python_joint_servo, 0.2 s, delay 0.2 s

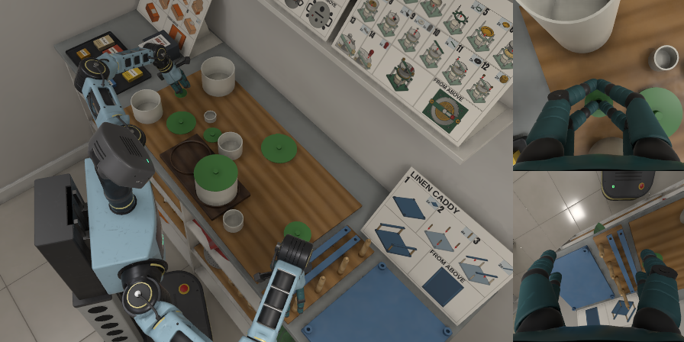R joints 102 61 -81 112 -77 106 143, 420 -248 275, 0 0 -100, 0 100 0, 112, tips 19 -66 131, 19 66 131, -19 66 131, -19 -66 131. L joints 68 113 -96 78 -58 47 -134, 289 704 79, 40 3 -91, 8 -100 0, 0, tips 19 3 130, 19 -6 131, -19 -8 131, -19 9 130. Torso joints 680. Base. Camera 189 -650 1492, 17 53 -83, 97 -25 4
right.servo_j([1.779, 1.073, -1.406, 1.953, -1.342, 1.854, 2.492])
right.gripper.move(0.112)
right.move_thumb(0.019, -0.066, 0.131)
right.move_index(0.019, 0.066, 0.131)
right.move_middle(-0.019, 0.066, 0.131)
right.move_ring(-0.019, -0.066, 0.131)
left.servo_j([1.183, 1.969, -1.670, 1.364, -1.006, 0.828, -2.334])
left.gripper.move(0.000)
left.move_thumb(0.019, 0.003, 0.130)
left.move_index(0.019, -0.006, 0.131)
left.move_middle(-0.019, -0.008, 0.131)
left.move_ring(-0.019, 0.009, 0.130)
torso.move(0.680)
base.move(0.000, 0.000, 0.000)

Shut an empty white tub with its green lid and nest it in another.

right.servo_j([1.781, 1.072, -1.405, 1.952, -1.340, 1.856, 2.492])
left.servo_j([1.077, 1.972, -1.497, 1.664, -1.257, 0.771, -1.918])
left.move_thumb(0.019, -0.021, 0.113)
left.move_index(0.019, 0.031, 0.102)
left.move_middle(-0.019, 0.029, 0.102)
left.move_ring(-0.019, -0.028, 0.102)
torso.move(0.679)
